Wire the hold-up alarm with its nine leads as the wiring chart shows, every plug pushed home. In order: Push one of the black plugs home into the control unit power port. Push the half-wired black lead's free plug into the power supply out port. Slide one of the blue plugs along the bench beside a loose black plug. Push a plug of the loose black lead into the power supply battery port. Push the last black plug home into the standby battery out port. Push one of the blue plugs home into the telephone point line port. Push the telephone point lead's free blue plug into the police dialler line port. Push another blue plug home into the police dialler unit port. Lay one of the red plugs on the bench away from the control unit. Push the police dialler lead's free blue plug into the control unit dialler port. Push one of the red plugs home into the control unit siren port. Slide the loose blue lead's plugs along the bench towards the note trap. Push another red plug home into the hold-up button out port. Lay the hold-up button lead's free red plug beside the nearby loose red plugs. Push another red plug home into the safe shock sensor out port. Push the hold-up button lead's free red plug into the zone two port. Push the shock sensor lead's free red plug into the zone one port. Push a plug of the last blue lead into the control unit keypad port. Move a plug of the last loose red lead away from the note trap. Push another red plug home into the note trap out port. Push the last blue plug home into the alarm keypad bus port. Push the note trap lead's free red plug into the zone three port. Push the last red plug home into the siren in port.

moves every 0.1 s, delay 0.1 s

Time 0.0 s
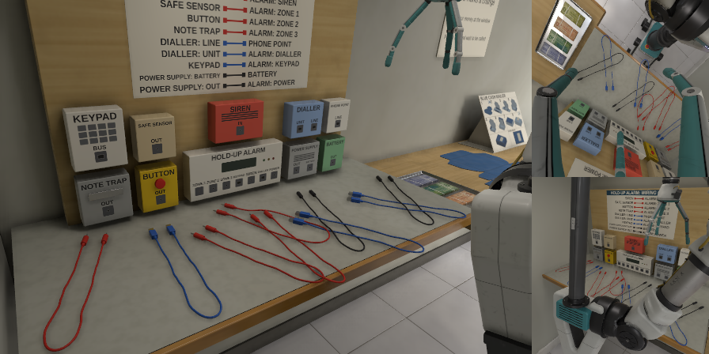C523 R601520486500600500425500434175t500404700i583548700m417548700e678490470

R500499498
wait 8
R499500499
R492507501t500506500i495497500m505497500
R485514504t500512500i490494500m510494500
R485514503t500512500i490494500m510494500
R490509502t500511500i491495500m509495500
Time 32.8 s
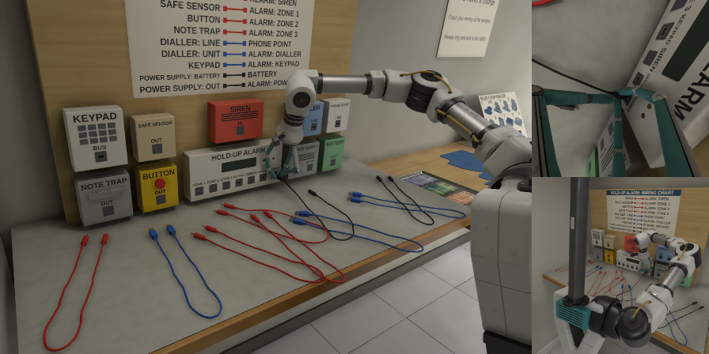C523 R515612524486595528455468584013t500481667i510497699m490500700e614539511

R501499498
R503500496
R503500495
hold
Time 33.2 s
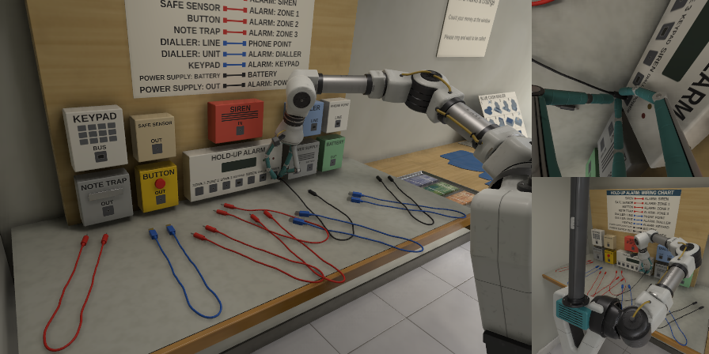C523 R515612524486595528455468584013t500481667i510499700m491502700e615538511

hold
hold
Ri506504500m494503500
Ri505503499m495503499
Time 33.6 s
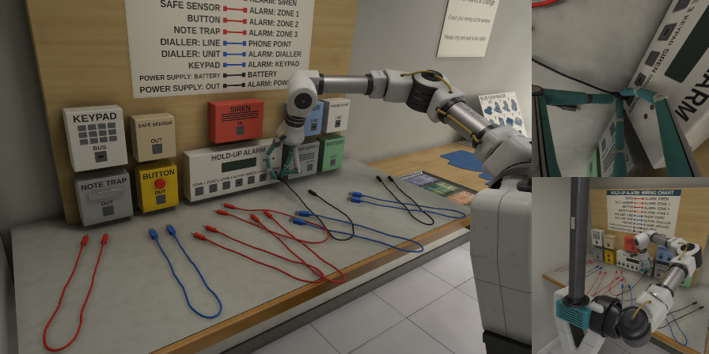C523 R515613523485595529455468584014t500481667i511501700m490504700e615538511

hold
Ri504503500m495503500
Ri502504500m498502500
Ri500504500m499502500
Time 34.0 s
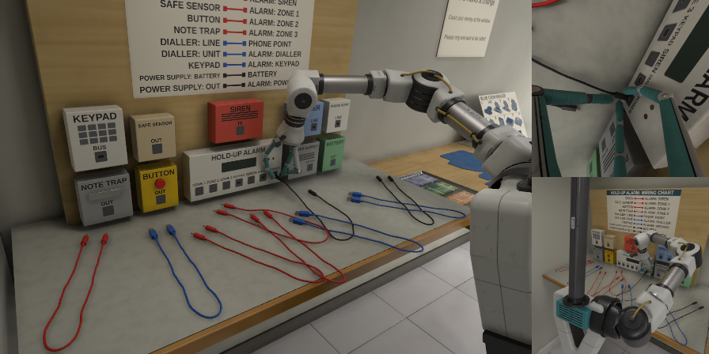C523 R515613523485595529455468584023t500481667i517505699m484508700e615538511

Ri499503500m501501500
hold
hold
R504500494500497500500
R508501489501494501500
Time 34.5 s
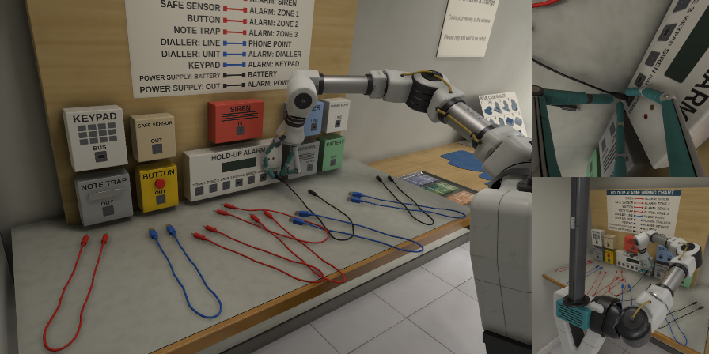C523 R515613523485595528455468583023t500481667i515508699m484509700e615538511

R510502486502492501500e512499505
R509501487502492501500e511498504
R506501491i500501500
hold
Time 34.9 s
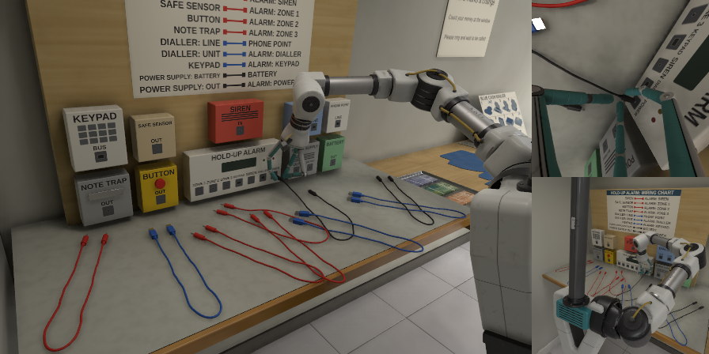C523 R518613519482594529449466579023t500481667i515508699m485508700e619537512

R501500497500499500500
hold
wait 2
Ri491494498m510494497
hold
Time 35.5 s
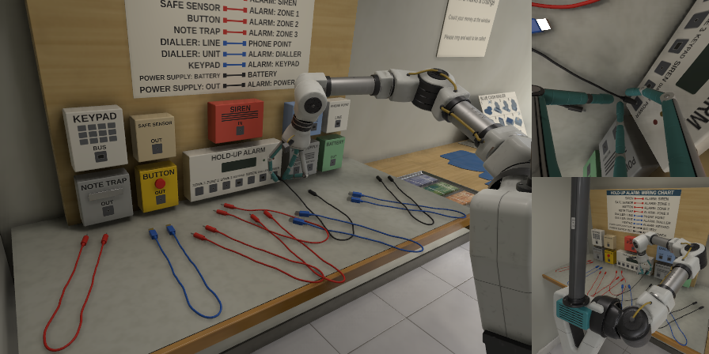C523 R518614519482594529448466578021t500481667i514508699m486507699e620537513

Ri491495498m510495498
Ri491495498m508496498
Ri491496498m509496498
Ri490496497m510496497
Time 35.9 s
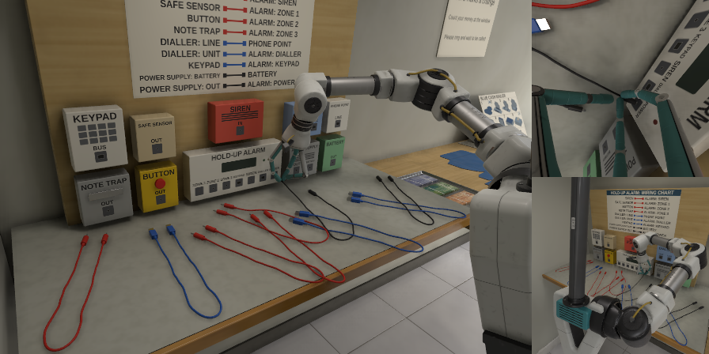C523 R518614519482594529448466578009t500481667i506502698m494502698e620537513

Ri488496496m512497497
Ri486496494m514498495
Ri485497494m515498494
Ri485498494m516499494
hold
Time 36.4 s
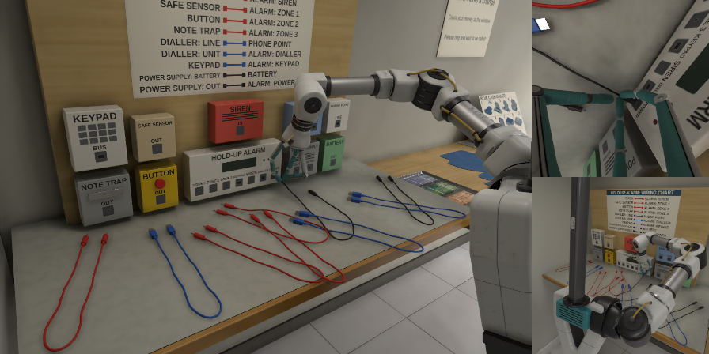C523 R518614519482594529448466578008t500481667i506502698m495502698e620537513

hold
R499497502
R498495504
R495495507
R493495510
R491496511
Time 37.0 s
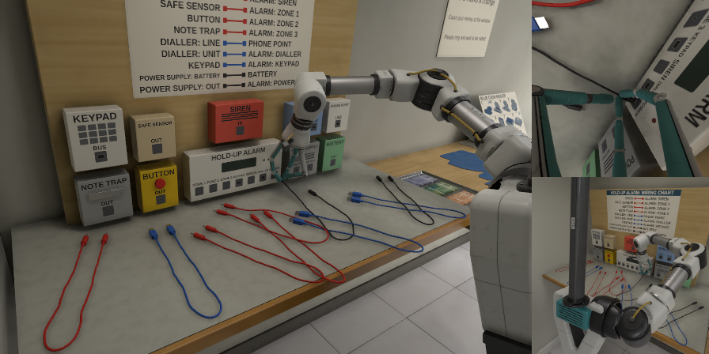C523 R518613520482594528448466578008t500481667i507499697m495498697e619537512

R490496513
R489496513i488504497m513505497
R489497513i489507498m512508498
R491499512
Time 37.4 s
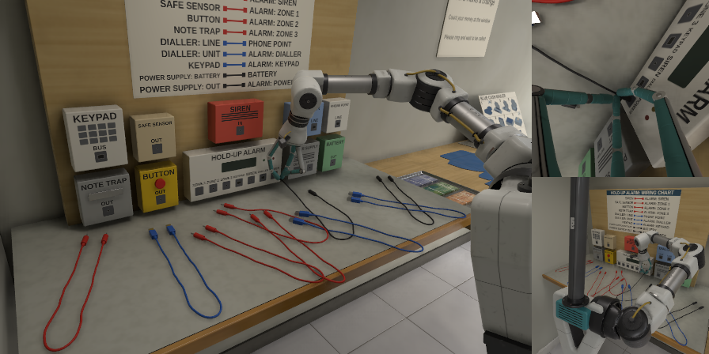C523 R515612523482594528447467578013t500481667i507493696m495492696e617538512

R492500511i491512500m510513499
R494500510i488509498m514511498
R496499510i491508499m508507499
R496498509
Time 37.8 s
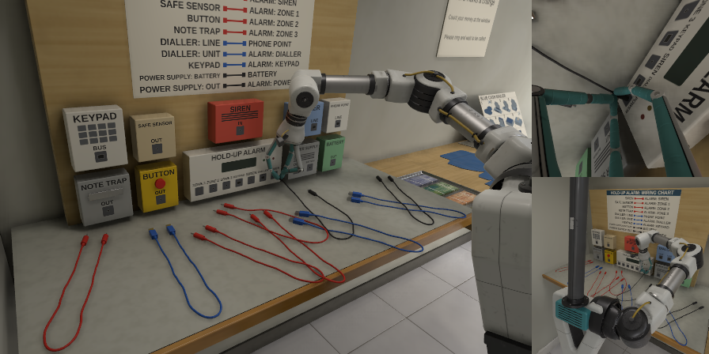C523 R515612524483595527447467578019t500481667i507488694m494487694e616539512

R496497507
R495497505
R496499503
R501499498
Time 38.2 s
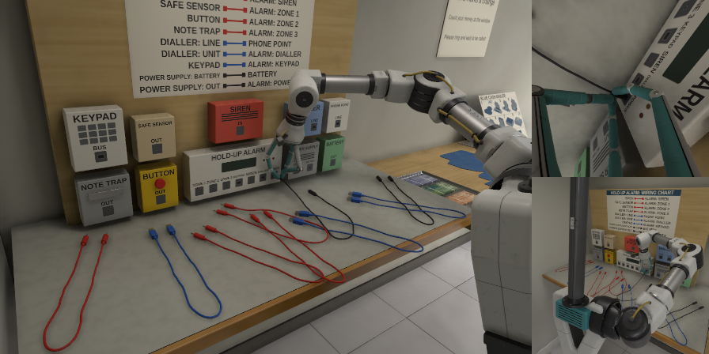C523 R514612525482595528447467578022t500481667i506485693m493484694e616539512

R507500491
R510500487
R511500485i490507499m510506498
R508500487i488500496m510498496
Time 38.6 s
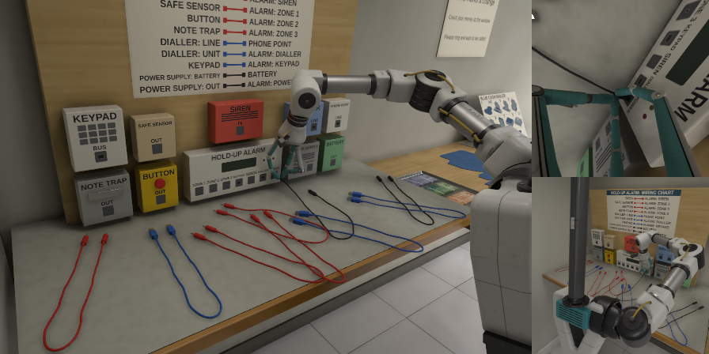C523 R516612523482594529448466578011t500481667i507495696m494495696e619538513

R506499490i489496495m509495496
Ri490496496m509497497
Ri494504499m506504499
hold
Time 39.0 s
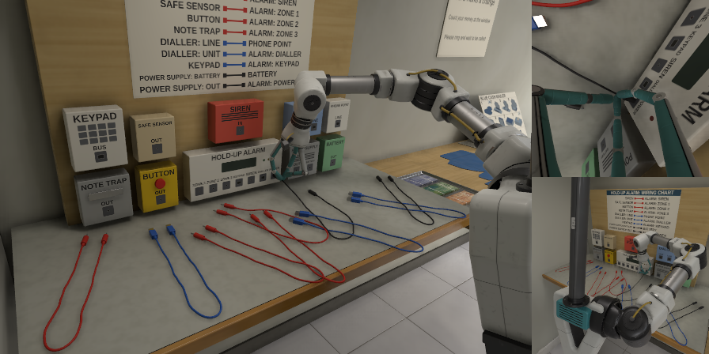C523 R518612520481594529448466578008t500481667i504496695m497495696e620537513

R500499498
Ri495502499
hold
Ri509508503m492509502
hold
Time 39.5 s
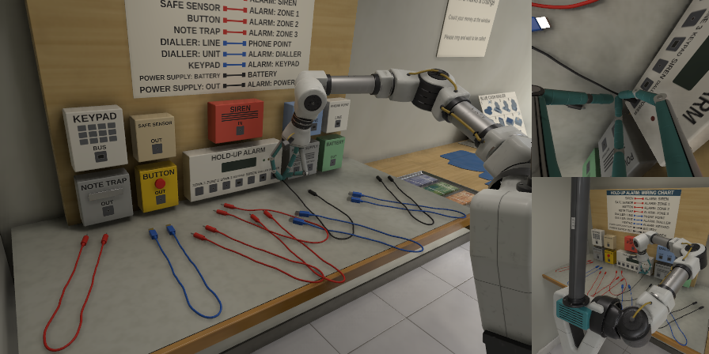C523 R518612520482594529448466578007t500481667i505500697m495500697e620537513

Ri509509503m492508502
Ri508505501m494504501
Ri504502501
Ri501500500
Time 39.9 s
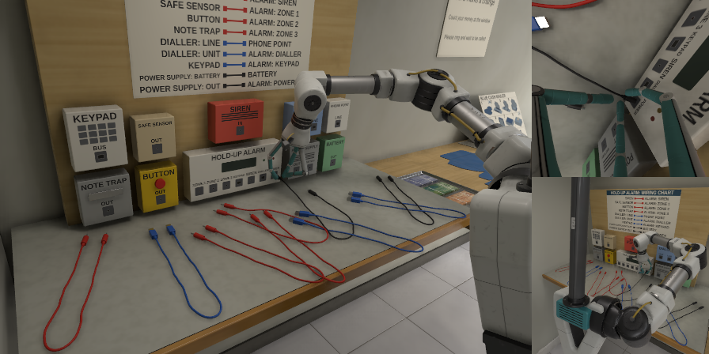C523 R518612520482594529448466578024t500481667i517510700m485509699e620537513

hold
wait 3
R508488496
R519479494e517489502
R538477493e535487506
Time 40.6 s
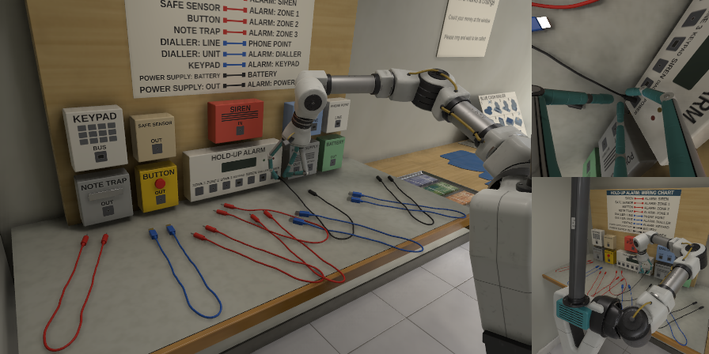C523 R520610519482594529448466578024t500481667i516509700m485509699e622536513

R554483493e550489510
R561493495
R558497498
R547499498
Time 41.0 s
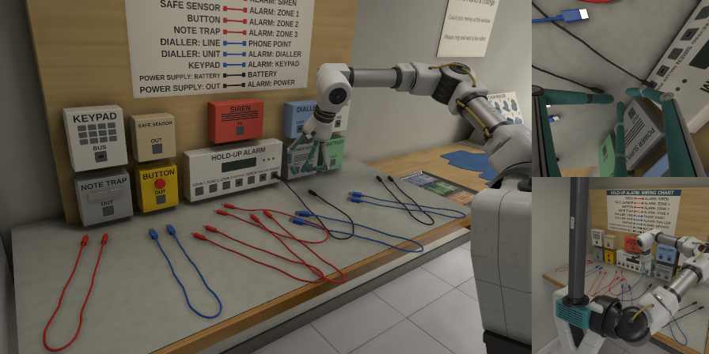C523 R537606518481594529448465578024t500481667i516509700m485509699e638533516

R536499498500501499500
R522500497
hold
hold
